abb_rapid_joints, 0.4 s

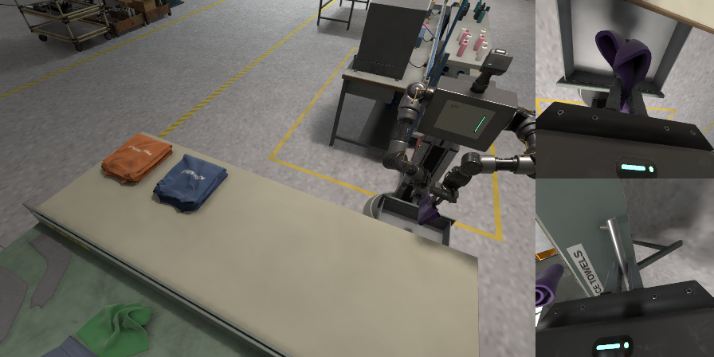R joints 51 -3 -137 97 -22 -104 66, 358 -21 704, 85 5 -52, -52 -3 -85, 11. L joints 97 7 -109 98 -63 2 4, 498 21 926, 4 -14 -99, 6 -99 14, 13. Torso joints 759. Base. Camera 1693 -257 2016, -61 -34 -72, -50 86 2
T_ROB_R: MoveAbsJ [50.8,-2.9,-136.5,97.5,-22.1,-103.9,66.1], vmax, fine, tool0;
T_ROB_R: g_MoveTo 11.4;
T_ROB_L: MoveAbsJ [97.0,7.5,-108.9,98.0,-63.3,2.0,4.2], vmax, fine, tool0;
T_ROB_L: g_MoveTo 13.2;
Set_torso [759.3];
Set_base [0.0,0.0,0.0];

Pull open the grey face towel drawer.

T_ROB_R: MoveAbsJ [50.8,-2.7,-136.4,97.7,-22.1,-103.8,66.0], vmax, fine, tool0;
T_ROB_R: g_MoveTo 5.5;
T_ROB_L: MoveAbsJ [92.9,-2.1,-111.9,85.5,-60.2,1.6,1.8], vmax, fine, tool0;
T_ROB_L: g_MoveTo 7.8;
Set_torso [758.5];
